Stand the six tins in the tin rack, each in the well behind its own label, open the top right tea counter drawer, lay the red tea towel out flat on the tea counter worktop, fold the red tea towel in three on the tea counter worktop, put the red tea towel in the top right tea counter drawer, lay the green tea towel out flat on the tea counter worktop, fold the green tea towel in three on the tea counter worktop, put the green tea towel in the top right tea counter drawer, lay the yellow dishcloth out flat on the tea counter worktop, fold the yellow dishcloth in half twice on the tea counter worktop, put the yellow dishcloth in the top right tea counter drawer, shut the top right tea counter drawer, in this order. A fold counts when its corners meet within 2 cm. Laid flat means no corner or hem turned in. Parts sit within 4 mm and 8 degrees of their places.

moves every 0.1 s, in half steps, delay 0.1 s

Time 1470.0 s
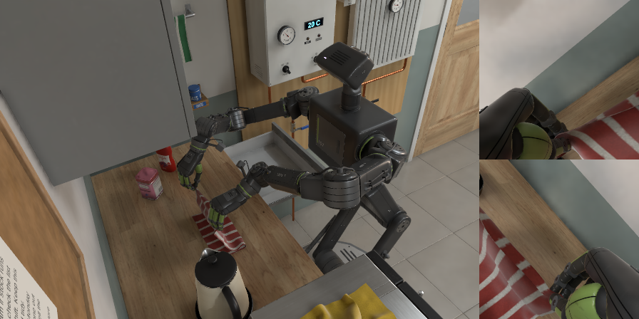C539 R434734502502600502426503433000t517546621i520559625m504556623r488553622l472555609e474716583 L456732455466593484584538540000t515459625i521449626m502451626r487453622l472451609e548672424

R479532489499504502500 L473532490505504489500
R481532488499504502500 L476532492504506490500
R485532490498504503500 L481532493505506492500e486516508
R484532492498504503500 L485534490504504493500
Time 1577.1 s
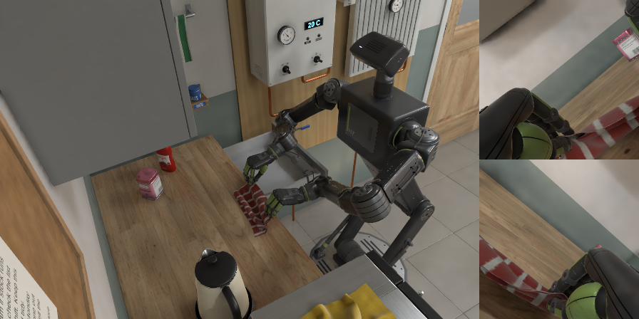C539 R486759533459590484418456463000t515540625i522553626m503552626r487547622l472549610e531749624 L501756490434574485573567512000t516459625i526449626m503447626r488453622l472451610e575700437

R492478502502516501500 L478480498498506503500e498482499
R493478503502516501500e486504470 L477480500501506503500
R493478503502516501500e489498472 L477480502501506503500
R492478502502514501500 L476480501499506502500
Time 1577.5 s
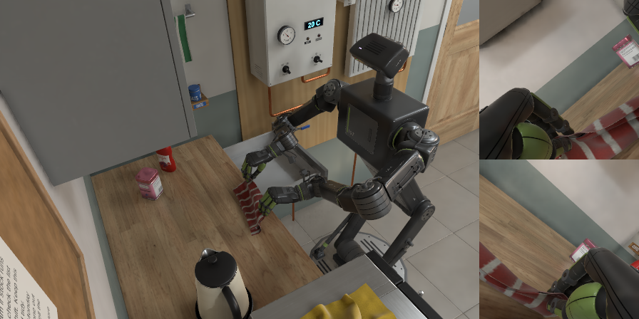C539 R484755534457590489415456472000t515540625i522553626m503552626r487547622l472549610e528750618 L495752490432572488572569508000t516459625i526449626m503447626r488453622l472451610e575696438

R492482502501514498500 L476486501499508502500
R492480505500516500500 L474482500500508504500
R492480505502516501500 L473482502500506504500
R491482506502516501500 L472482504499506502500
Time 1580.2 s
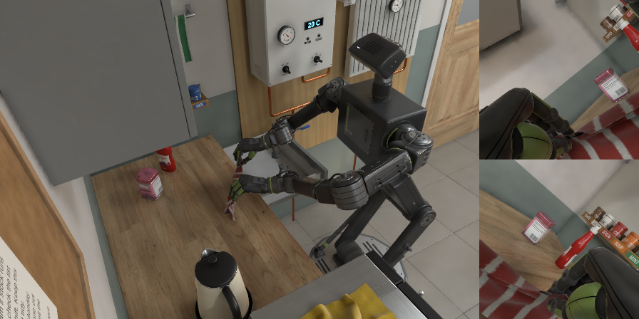C539 R476746553457590510411456509000t515540625i522553626m503551626r487547622l472549610e530749613 L469745507428569505569572489000t516459625i526449626m503447626r488453622l472451610e552693445

B514507434
B515508429
B516508425
B517508421
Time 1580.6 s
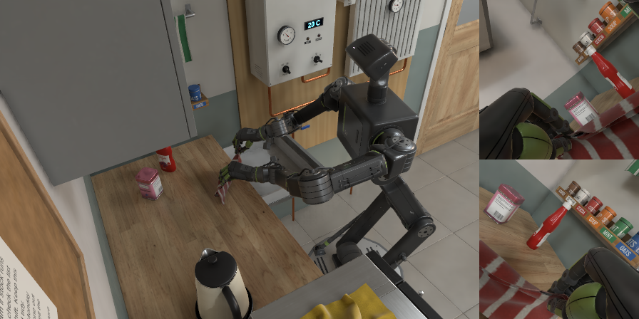C539 R475746575460590519414456527000t515540625i522553626m503551626r487547622l472549610e541749624 L459745532431569519565572475000t516459625i526449626m503447626r488453622l472451610e528693455

B517508419
B517509418
B517509418
B517509419
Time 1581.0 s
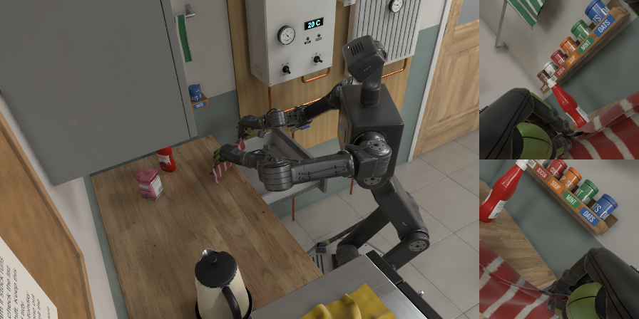C539 R480746602465590528423456547000t515540625i522553626m503551626r487547622l472549610e556749634 L454745564437569535557572460000t516459625i526449626m503447626r488453622l472451610e502693473

B516508422
B516508426
B515508430
B514507436
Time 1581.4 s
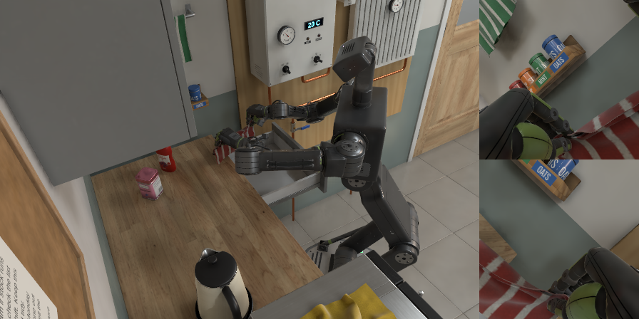C539 R491746626473590535436456563000t515540625i522553626m503551626r487547622l472549610e572749639 L457745595447569549547572448000t516459625i526449626m503447626r488453622l472451610e483693494

B512506442
B510505449
B509505457
B507504466
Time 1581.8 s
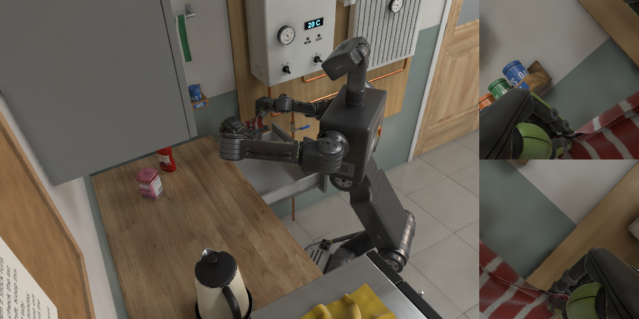C539 R502746641479590539448456573000t515540625i522553626m503551626r487547622l472549610e583749641 L464745616456569557537572441000t515459625i526449626m503447626r488453622l472451610e473693511

B505503475
B503502484
hold
hold
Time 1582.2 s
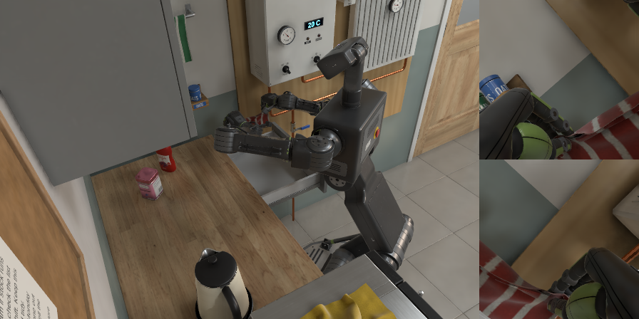C539 R507746646482590540453456576000t515540625i522553626m503551626r487547622l472549610e587749641 L467745624460569560533572439000t515459625i526449626m503447626r488453622l472451610e470693517

hold
B500500499
hold
hold
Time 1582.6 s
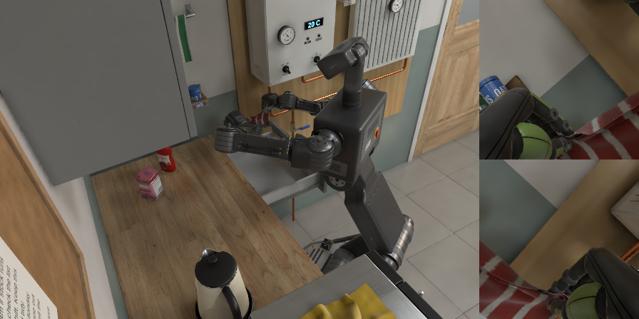C539 R508746646482590540453456576000t515540625i522553626m503551626r487547622l472549610e587749641 L467744624460569560533572439000t515459625i526449626m503447626r488453622l472451610e470693517

hold
hold
hold
hold
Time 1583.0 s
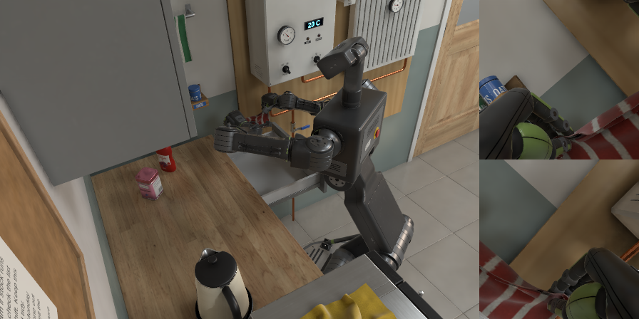C539 R507746646482590540453456576000t515540625i522553626m503551626r487547622l472549610e587749641 L467745624460569560533572439000t515459625i526449626m503447626r488453622l472451610e470693517

hold
hold
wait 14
R509514501497500498500 L508512503498500499500
R514528504493502496500 L512528507495502497500
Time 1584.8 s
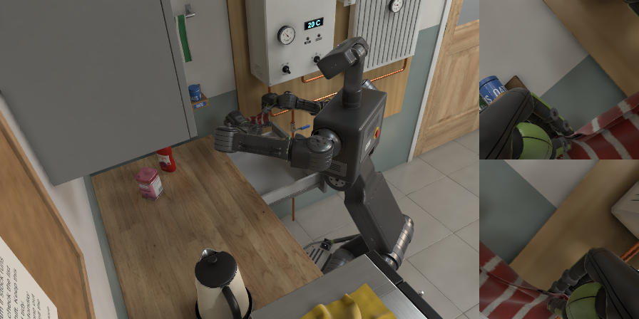C539 R508747647482590540453457577000t515540625i522553626m503551626r487547622l472549610e588749641 L468746625460570560533571439000t515459625i526449626m503447626r488453622l472451610e470693518

R516536508493502496500 L515536510492502497500
R515534507493502496500 L514536508492502497500e506514518
R511536505492502497500 L512534507493502496500e506510520
R510536504490502496500 L508534505495502497500e507514516
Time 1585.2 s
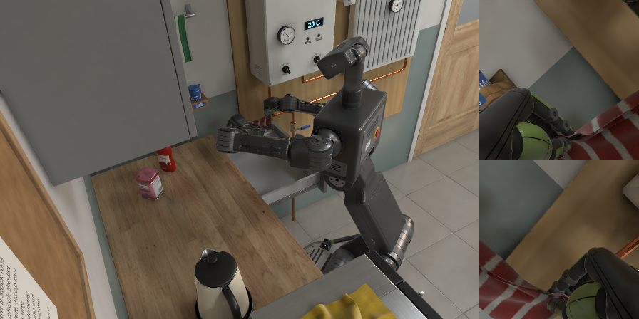C539 R511755648485593535453463580000t515540625i522553626m503551626r487547622l472549610e593752640 L471754627463574556534567434000t515459625i526449626m503447626r488453622l472451610e471697522

R506536501492502495500 L503536502493502496500e507516516
R503534499492502495500 L502536501493502496500
R500536500492502495500 L500534500490500496500
R500538500492500495500 L500538500489500495500
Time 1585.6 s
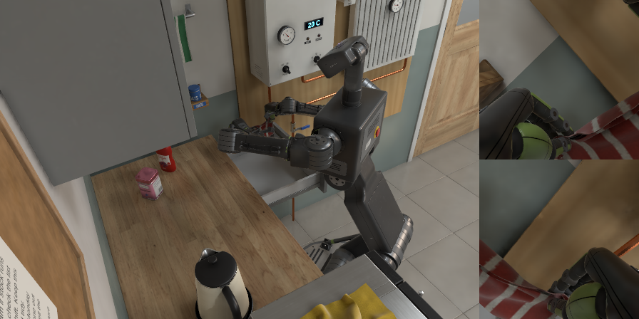C539 R512763649489595529453469583000t515540625i522553626m503551625r487547622l472549610e595753639 L471761628466577553535563431000t515459625i526449626m503447626r488453622l472451610e472699524

R500536500492500495500 L500534500492500495500
R499534502490500494500 L500536500492500495500
R499536502490500494500 L500536500489500495500
R498536499490500494500 L500536500489500495500e503524502
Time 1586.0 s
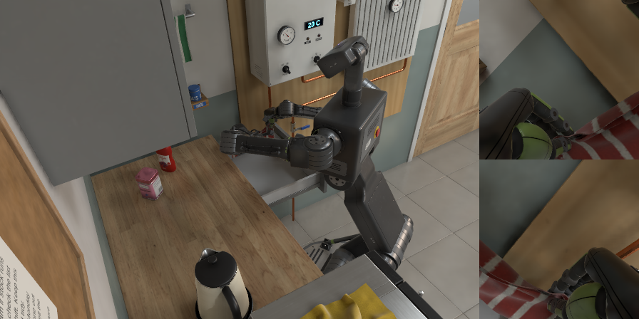C539 R512772649494598521452479585000t515540625i522553626m503551625r487547622l472549610e597755637 L471771628469583546538555426000t515459625i526449626m503447626r488453622l472451610e474703527

R499536497489500495500e500506500 L501536498490500494500e503536499
R501536498489500495500 L502536497490500494500e504536498
R501534498490500494500 L499534497489500495500e506532499
R499534497490500494500 L502534497489500495500e506532501
